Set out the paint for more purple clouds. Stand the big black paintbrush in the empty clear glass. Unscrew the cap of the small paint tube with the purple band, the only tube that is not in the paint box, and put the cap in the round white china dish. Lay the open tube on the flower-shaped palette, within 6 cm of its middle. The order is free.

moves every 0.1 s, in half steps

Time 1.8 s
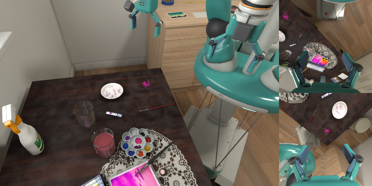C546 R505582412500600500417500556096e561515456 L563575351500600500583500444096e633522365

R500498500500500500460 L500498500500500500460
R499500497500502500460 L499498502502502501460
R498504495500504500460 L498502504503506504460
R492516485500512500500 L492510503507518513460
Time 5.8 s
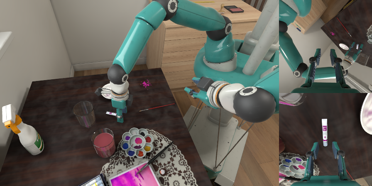C546 R482658368500600500523500597042e521558412 L545600355477555580440557444029e620549340

hold
R499496502500500500460
R499496502500500500460
R502496501500500500460
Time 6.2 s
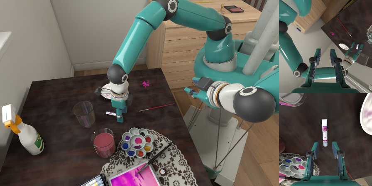C546 R482657368500600500523500597038e521558412 L545600355477555580440557444029e620549340

R502496501
R500496500500500500466
hold
hold
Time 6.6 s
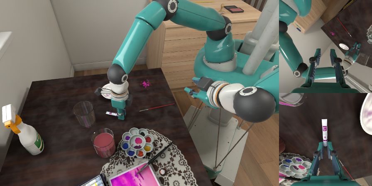C546 R482657368500600500523500597011e521558412 L545600355477555580440557444029e620549340

hold
R502494501 L500498500499500502500
R502490501 L497502501498500508500
R502478501499498502500 L491510500496498521500
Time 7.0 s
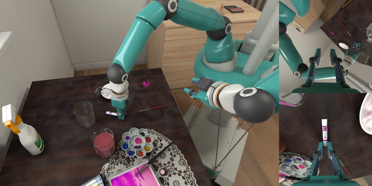C546 R482657368500600500523500597011e522558412 L544601355475555580437554444029e621549340

R499462502499492502500 L482522500496496540500
R499448502500476504500 L475534501493496559500
R502442501501456507500 L469542500490494569500
R508442502502436510500 L466544501489494572500
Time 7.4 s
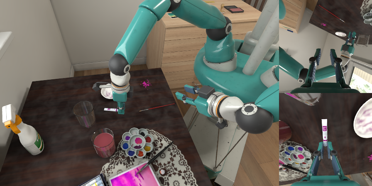C546 R482646368496600499499501600011e524551414 L538610355451542576423520439029e624548337

R514448507501422512500 L466546501489494572500
R524454510502412514500 L468542502491492567500
R534460512501410516500 L472536502493492559500
R541464516501410516500 L481524502495496547500
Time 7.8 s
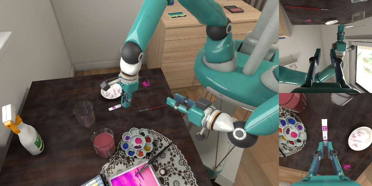C546 R488637370486599494439496579011e530540420 L532619355433520572426480436029e621557333

R542466519502410514500 L490512502496498530500
R542466519502408514500 L496502500497498514500
R542466519500408513500 L499498502
R542466519502410514500
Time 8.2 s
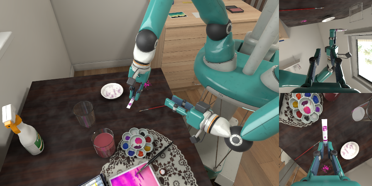C546 R497631374482597484404486522011e537530429 L531620355431514571429471436029e620562332

R540468518502412514500
R539470515502412514500
R538470514500416513500
R533472514501424512500
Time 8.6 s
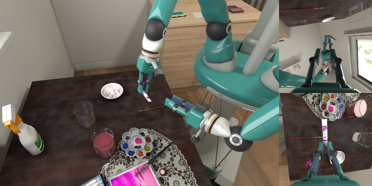C546 R505625377485595474411476461011e544523437 L531620355431514571429472436029e620562332

R528474512502436510500
R519480507501452507500
R512488504500472504500
R505494503499488502500
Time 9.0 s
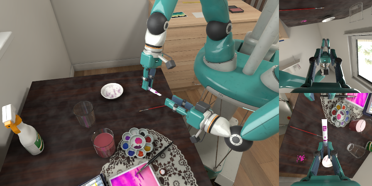C546 R508622378489595471428472437011e547521441 L531620355431514571429472436029e620562332

R504496502500496500500
hold
hold
hold
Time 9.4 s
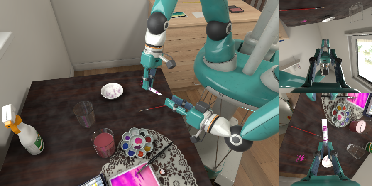C546 R509622379489595471428472436011e547521442 L531620355431514571429472436029e620562332

L497498505
L492498512
L477500524
L464502536
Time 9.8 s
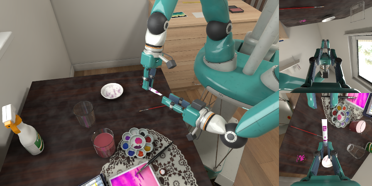C546 R509622378489595471428472436011e547521442 L527620359431514571429472436029e618562334

L460504540500502500500
L461504539
L468504533
L476502526
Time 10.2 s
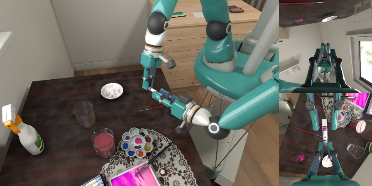C546 R509622379489595471428472436011e547521442 L519622367432514572428472437029e611565339

L485498517
L494496508
L498496504
hold
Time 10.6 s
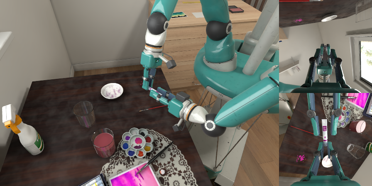C546 R509622379489595471428472436011e547521442 L518622368432514571428472437029e610566340

hold
hold
L500496500500500500479
hold
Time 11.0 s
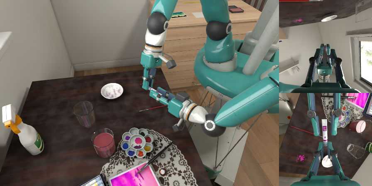C546 R509622379489595471428472436011e547521442 L517622368431514571428472437029e610566341

hold
hold
hold
hold
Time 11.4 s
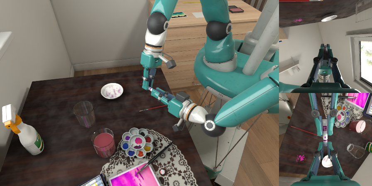C546 R509622378489595471428472436011e547521442 L518622368432514572428472437012e610566340

L502496501516496481500
L502496501546490452497
L502496501566486430497
L500496500574484423497
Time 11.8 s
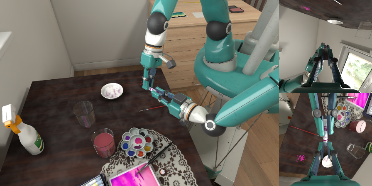C546 R509622378489595471428472436011e547521442 L518622368431514571432524430011e610566340

L500496500575484421504
L502496501574486423500
L504496502574486423500
L504496502575484421500
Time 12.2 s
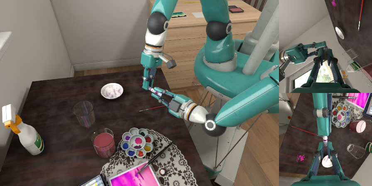C546 R509622379490595471428472436011e547521442 L518622368431514571473586457011e610566340

L502496501575484421500
L501496503576486424500
L501496503576486424500
L502496501575486421500
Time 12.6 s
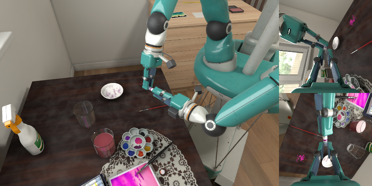C546 R509622379489595471428472436011e547521442 L518622368431514571531595511011e610566340

L502494501575486421500
L501494503574484423500
L501494503574484423500
L502496501576484424500
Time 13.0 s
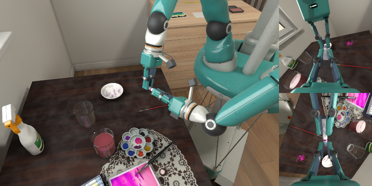C546 R509622379489595470428472436011e547521442 L518622368431515571569544558011e610565341

L502496501576484424500
L500496500577484422500
L501494498575486421500
L503494499574486423500
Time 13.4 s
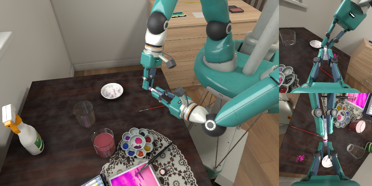C546 R509622378489595470428472436011e547521442 L518622368432515572564465568011e610566340

L503496499574484423500
L503496499574484423500
L501496498575484421500
R499498502 L501496498575484421500
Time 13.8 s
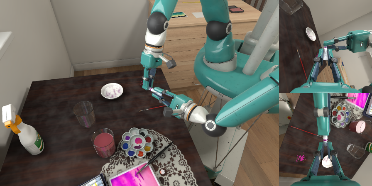C546 R509622378489595470428472436011e547521442 L518622368432514571519409536011e610566340

L504496497574484423500
L504496497574484423500
L504494497575484421500
L504496497575484421500
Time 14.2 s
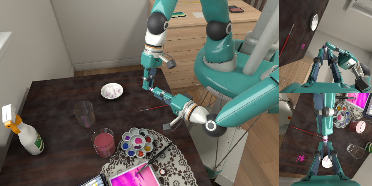C546 R509622378490595470428472436011e547521442 L518622368431514571462410481011e610566340

L503496499557488439500
L503496499529494470500
hold
hold
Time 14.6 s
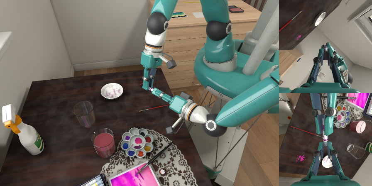C546 R509622378490595470428472436011e547521442 L518622368431515571445425463011e610565340

L502498501500500500500
hold
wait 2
L502496501499500502515
hold
